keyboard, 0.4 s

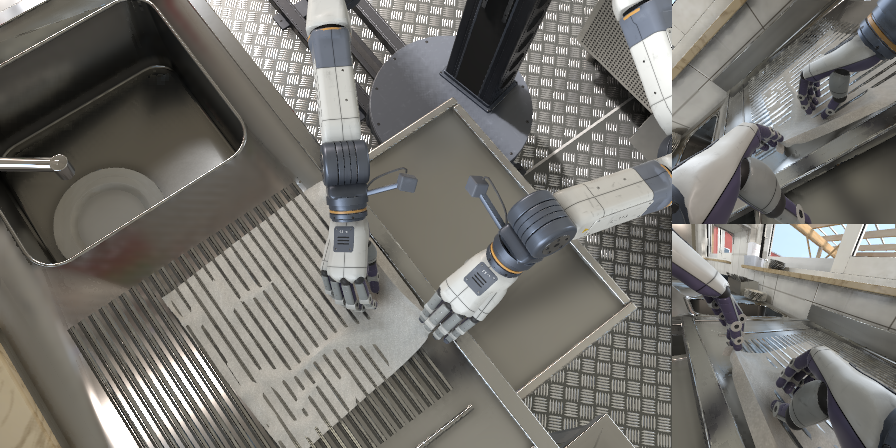R 80 1166 295, 33 85 -41, -30 -32 -90, 17, tips 15 31 125, 21 63 125, 4 63 126, -12 63 122, -28 65 109. L 208 1123 280, 2 100 1, 77 -2 63, 96, tips 15 12 123, 21 -105 124, 4 -106 125, -13 -107 122, -28 -103 103. Camera 2056, 2 94 34, 100 -2 0

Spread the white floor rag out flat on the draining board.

R> z9 L> d1 r9 j1
